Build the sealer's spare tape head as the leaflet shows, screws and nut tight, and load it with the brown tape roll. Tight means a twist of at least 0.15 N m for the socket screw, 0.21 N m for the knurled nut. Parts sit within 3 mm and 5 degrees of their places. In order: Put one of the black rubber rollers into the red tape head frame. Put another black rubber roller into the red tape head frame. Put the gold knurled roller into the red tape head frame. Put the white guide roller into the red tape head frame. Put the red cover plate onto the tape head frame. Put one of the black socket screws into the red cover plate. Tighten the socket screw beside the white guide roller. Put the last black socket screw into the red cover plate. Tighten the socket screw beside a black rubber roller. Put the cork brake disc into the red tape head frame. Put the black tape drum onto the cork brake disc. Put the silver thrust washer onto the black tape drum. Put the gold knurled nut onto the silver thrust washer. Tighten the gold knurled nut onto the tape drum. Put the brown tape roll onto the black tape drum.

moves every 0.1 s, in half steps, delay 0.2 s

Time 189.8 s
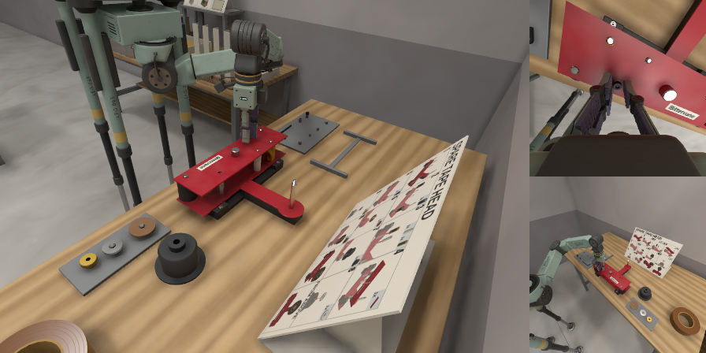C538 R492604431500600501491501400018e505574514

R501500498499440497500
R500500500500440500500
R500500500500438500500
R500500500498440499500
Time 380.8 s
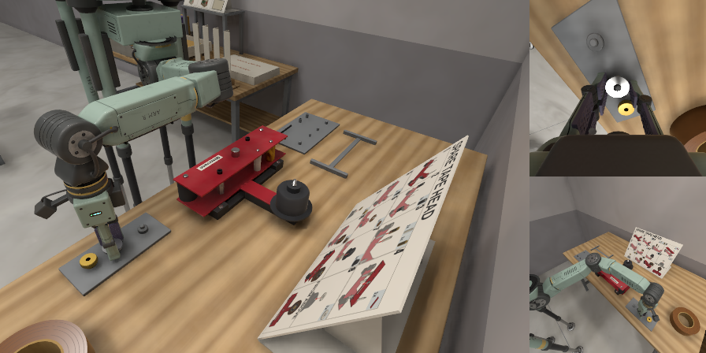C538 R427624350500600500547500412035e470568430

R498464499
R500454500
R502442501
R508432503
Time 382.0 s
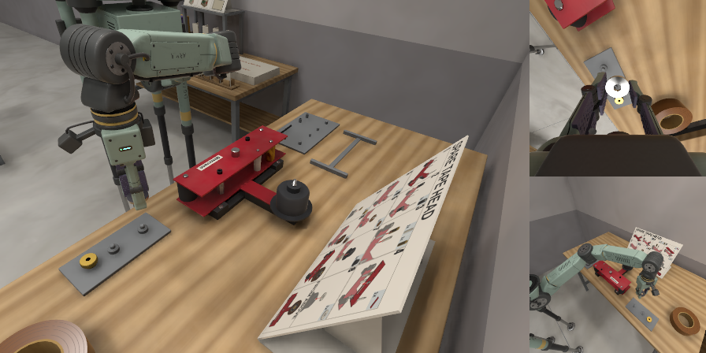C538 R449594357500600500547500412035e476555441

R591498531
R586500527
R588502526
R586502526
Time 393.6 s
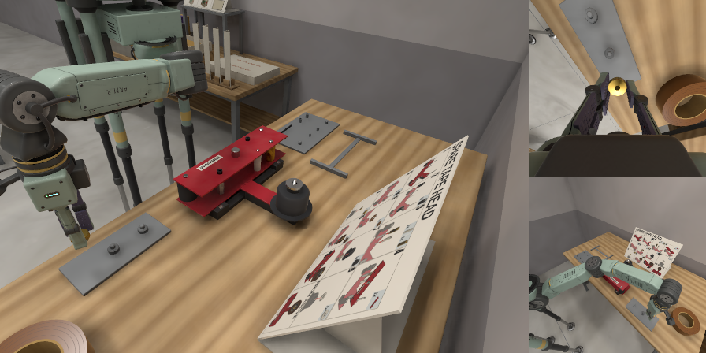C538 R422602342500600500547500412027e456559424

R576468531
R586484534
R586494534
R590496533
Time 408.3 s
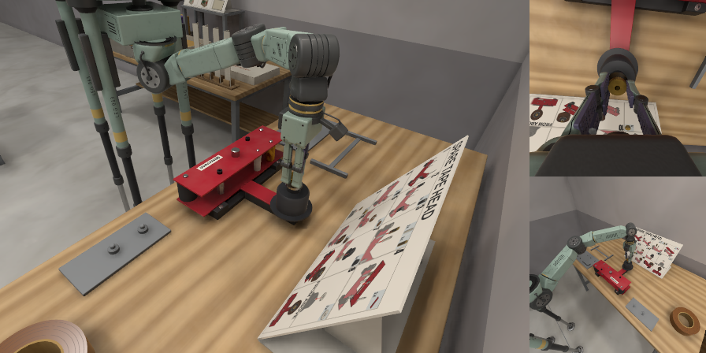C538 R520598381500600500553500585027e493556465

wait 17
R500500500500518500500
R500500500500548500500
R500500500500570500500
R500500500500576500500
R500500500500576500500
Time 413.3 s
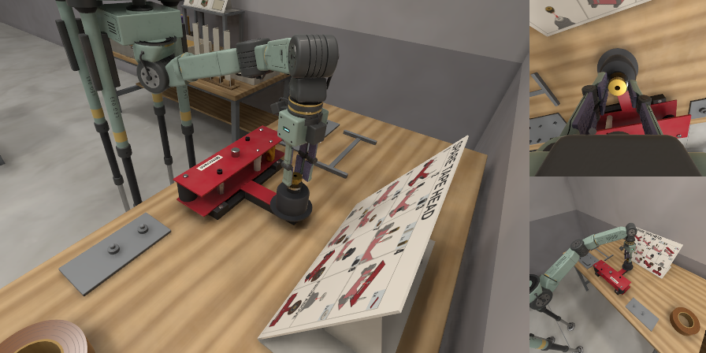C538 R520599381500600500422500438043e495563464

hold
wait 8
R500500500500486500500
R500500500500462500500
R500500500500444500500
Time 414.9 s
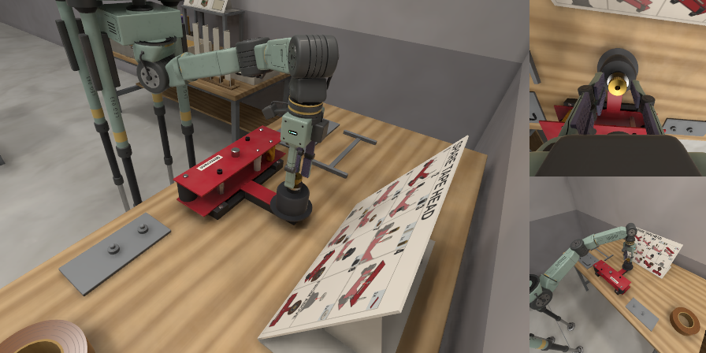C538 R520599381500600500454500411042e495562464

R502500501500438500500
R500498500500440500500
R500498500500440500500
R500500500500440500500
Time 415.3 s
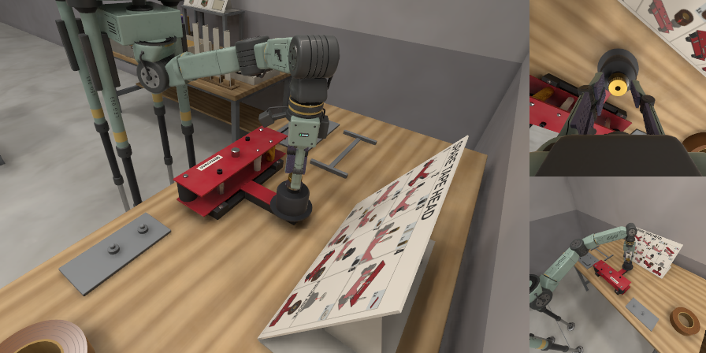C538 R520599381500600501499501400042e495562464

R500502500500440500500
R500500500500438500500
R500500500500438500500
R500500500500438500500
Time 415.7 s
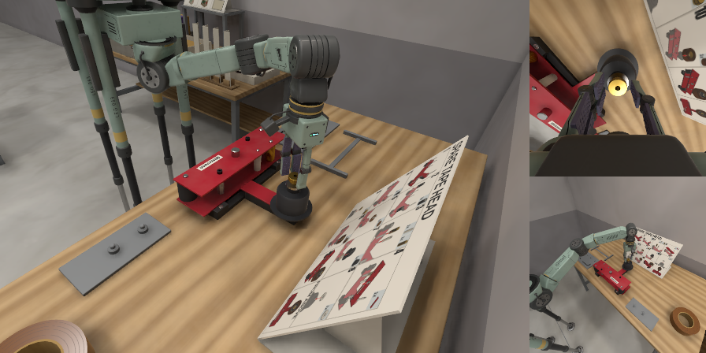C538 R520599381500600501549501413042e495561464

R500500500500440500500
R500500500500438500500
R500500500500440500500
R500500500500438500500
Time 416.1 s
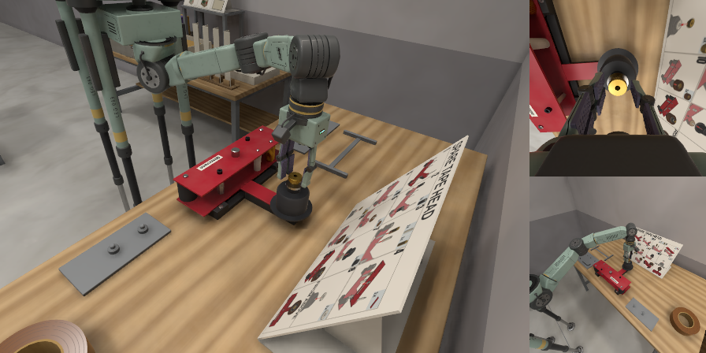C538 R520599381499600501583501444042e494560464

R500500500500438500500
R500500500500440500500
R500500500500440500500
R500500500500438500500
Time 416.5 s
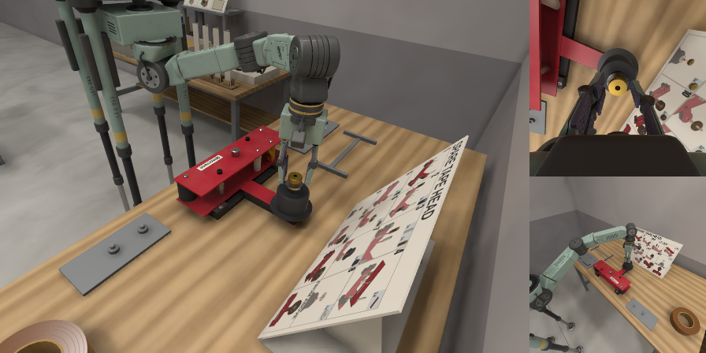C538 R520599381499600500599501487042e494559464

R500500500500440500500
R500500500500438500500
R499500502500440500500
R499500502500440500500
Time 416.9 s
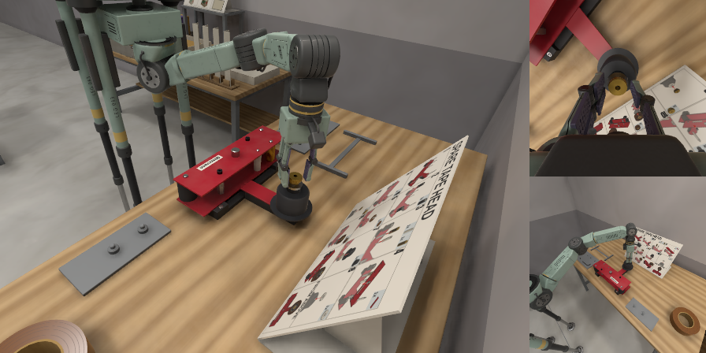C538 R520599380499600500594501533042e494558464

R500498500500454500500
R501498498500478500500
hold
hold
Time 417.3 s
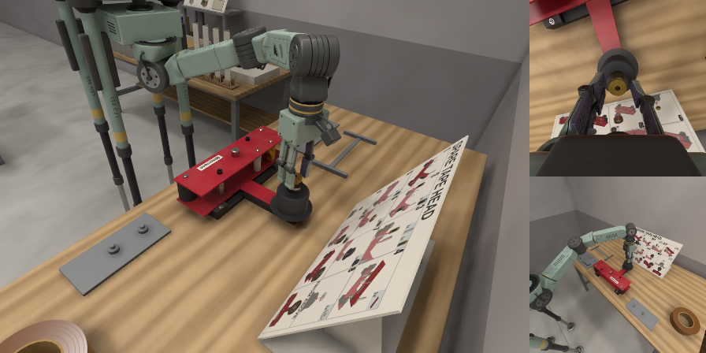C538 R520598381499600500578501562042e494557465

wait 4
R500500500500500500460
R500500500500500500460
R500500500500500500460
hold
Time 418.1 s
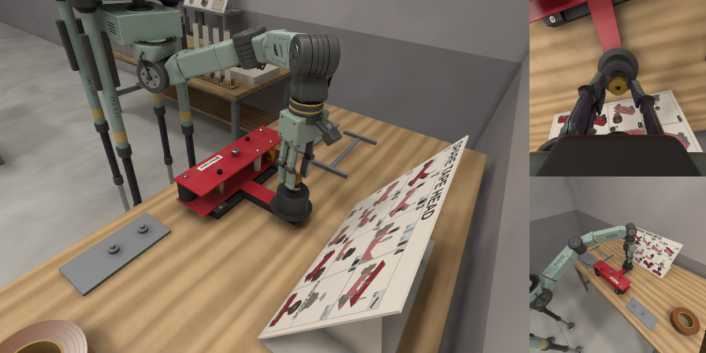C538 R520598380499600500578501562038e494557465

hold
hold
hold
hold
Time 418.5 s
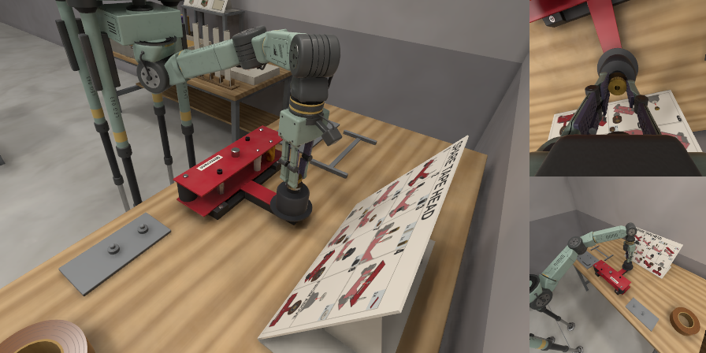C538 R520599381499600500578501562027e494557465

hold
hold
hold
hold
hold
hold
R500500500
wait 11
R500500500500518500500
R500500500500550500500
R500500500500572500500
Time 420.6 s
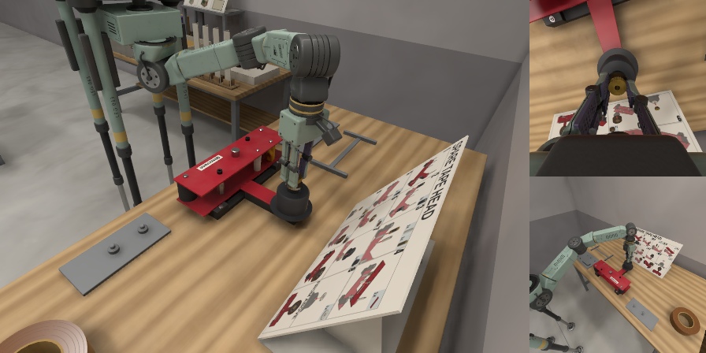C538 R520599381499600500582501558027e494557465

R500500500500578500500
R500500500500578500500
R500500500500578500500
R500500500500580500500
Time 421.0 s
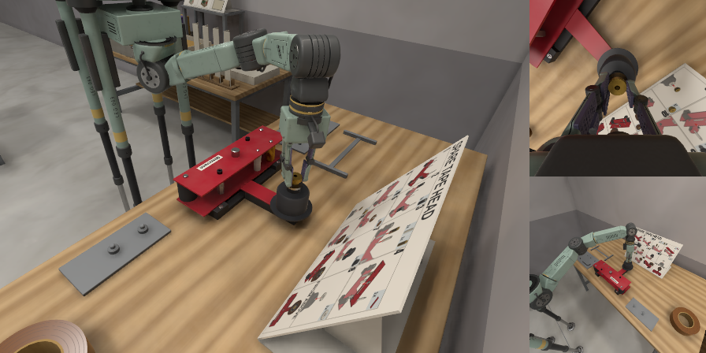C538 R520599381499600500600501506027e494558464

R498500499500580500500
R498500499500578500500
R500500500500580500500
R500500500500578500500
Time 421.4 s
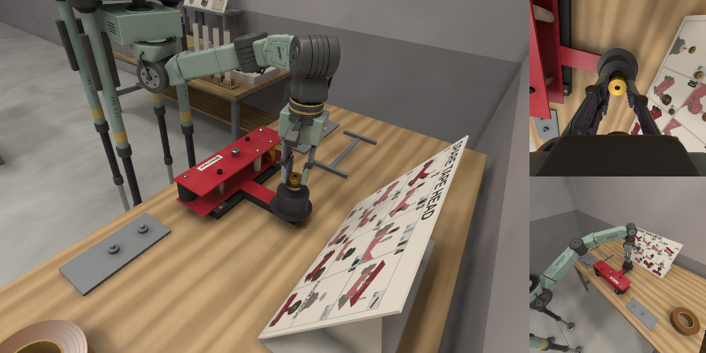C538 R520599380500600501585501448027e494560464

R500500500500578500500
R500500500500578500500
R500500500500580500500
R500500500500580500500
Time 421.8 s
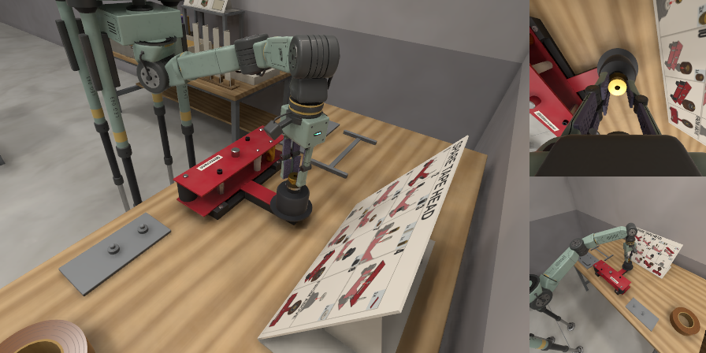C538 R520599380500600501542501409027e495561463

R500500500499578502500
R500500500499580502500
R500500500500578500500
R500500500498580499500
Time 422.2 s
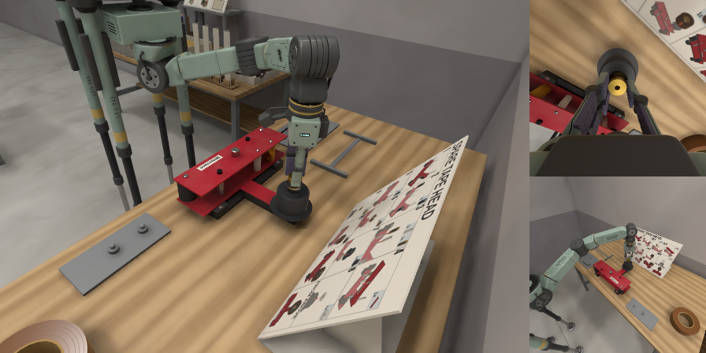C538 R520599380500600501490501400027e495562463

R500500500498580499500
R500500500500580500500
R500500500500560500500
R500500500500528500500
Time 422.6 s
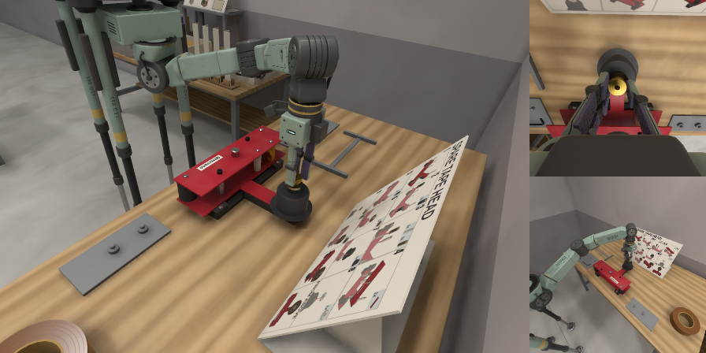C538 R520599381500600500430500429027e495563463

R500500500500508500500
hold
hold
R500500500500500500515
hold
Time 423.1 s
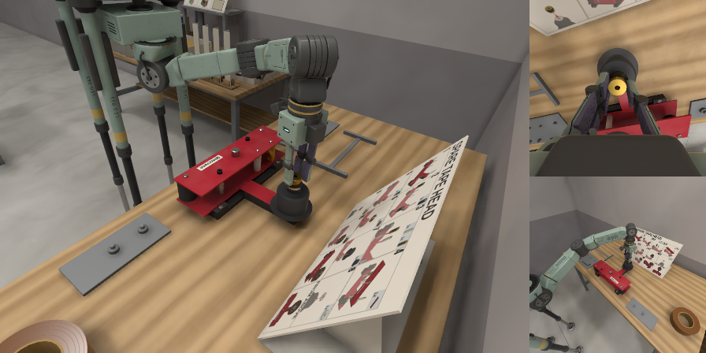C538 R520599381500600500422500438027e495563463

hold
hold
hold
hold
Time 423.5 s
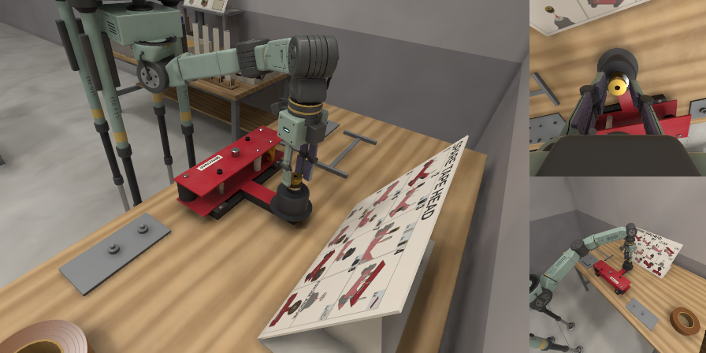C538 R520599381500600500421500438042e495563463

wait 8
R500500500500486500500
R500500500500462500500
R500500500500444500500
R500500500500438500500
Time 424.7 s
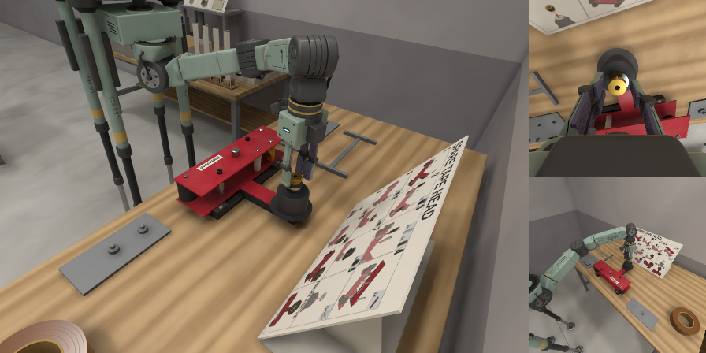C538 R520599381500600500427500432042e495563463

R500500500500440500500
R500500500500440500500
R502500501500438500500
R502500501500438500500
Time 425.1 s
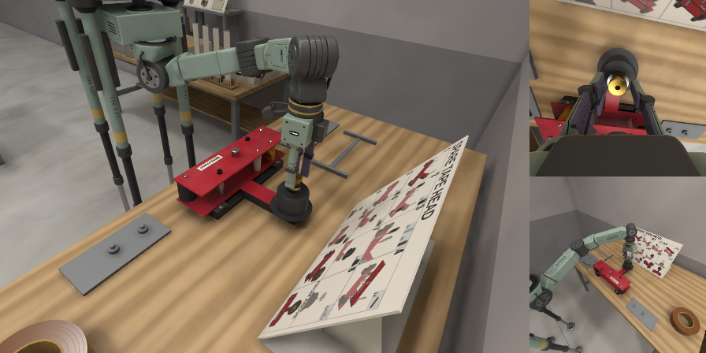C538 R520599381500600501459501409042e495562463

R500500500500438500500
R500498500500440500500
R500498500500440500500
R500500500500438500500
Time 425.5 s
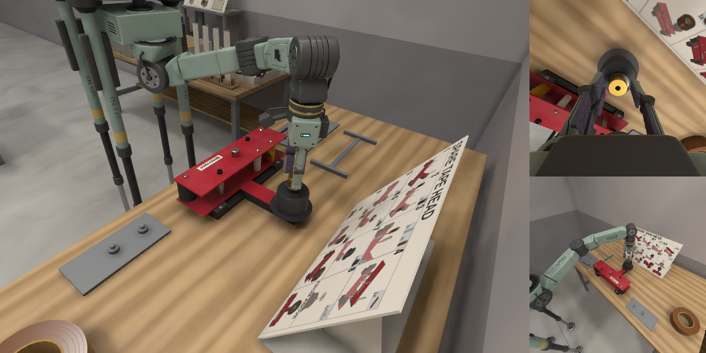C538 R520599381500600501510501401042e495561464

R500500500500440500500
R500500500500440500500
R500500500500438500500
R500502500500438500500
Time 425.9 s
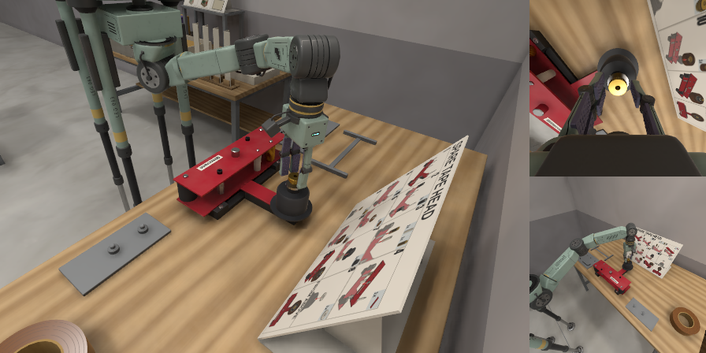C538 R520599381499600501549501413042e495561464

R500500500500440500500
R500500500500440500500
R502500501500438500500
R502500501500440500500
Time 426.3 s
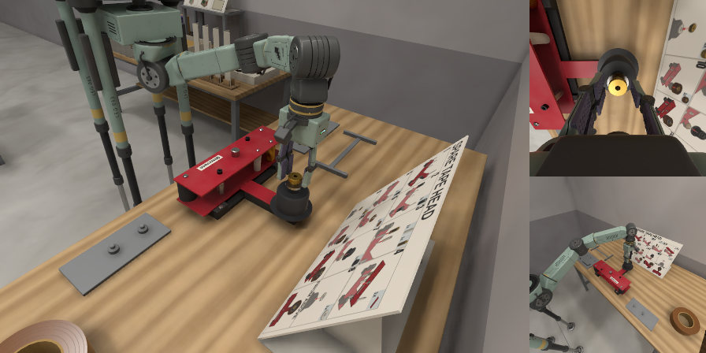C538 R520599381499600500583501444042e494560464

R500500500500440500500
R500500500500438500500
R500500500500438500500
R500500500500440500500
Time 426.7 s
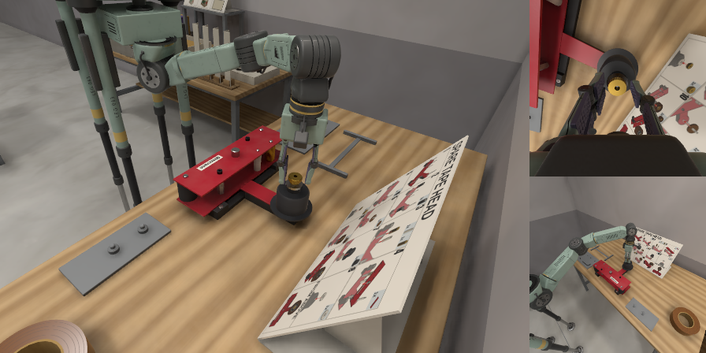C538 R520599381499600500599501487042e494559464

R500500500500440500500
R500500500500438500500
R500500500500438500500
R500498500500452500500
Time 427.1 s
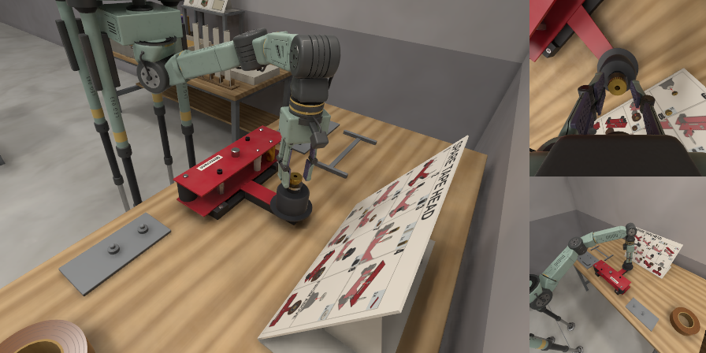C538 R520599381499600500593501538042e494558465

R498498499500476500500
hold
hold
hold
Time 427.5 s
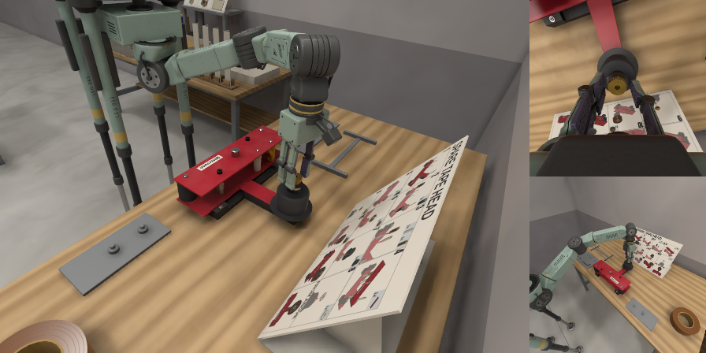C538 R520599380499600499578501562042e494557465

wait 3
R502500501500500500460
R502500501500500500460
R500500500500500500460
hold
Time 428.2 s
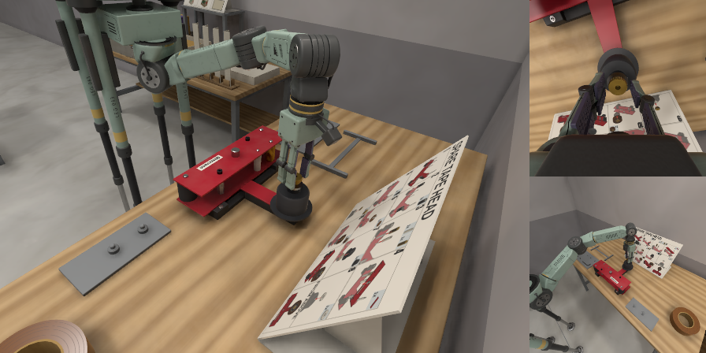C538 R520599381499600499578501562033e494557465

hold
hold
hold
hold
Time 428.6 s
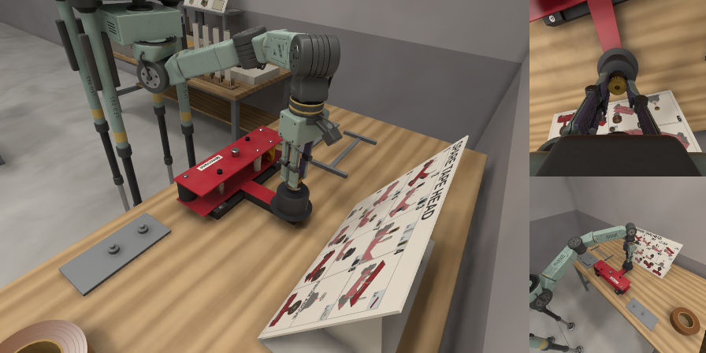C538 R520599381499600500578501562027e494557465

hold
hold
hold
hold
hold
R500500500
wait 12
R500500500500518500500
R500500500500550500500
R500500500500572500500
R500500500500578500500
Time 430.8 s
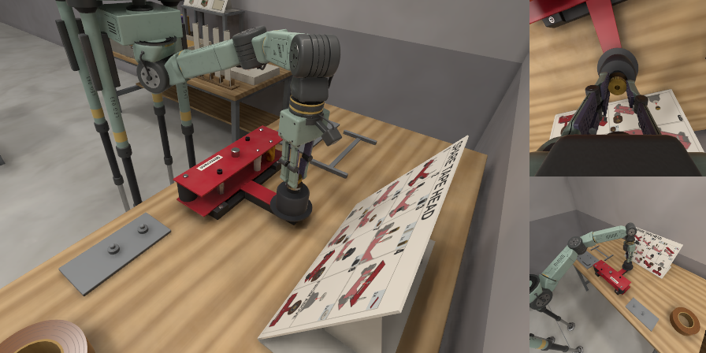C538 R520599381499600500581501558027e494557465

R500500500500580500500
R500500500500580500500
R500500500500580500500
R500500500500580500500
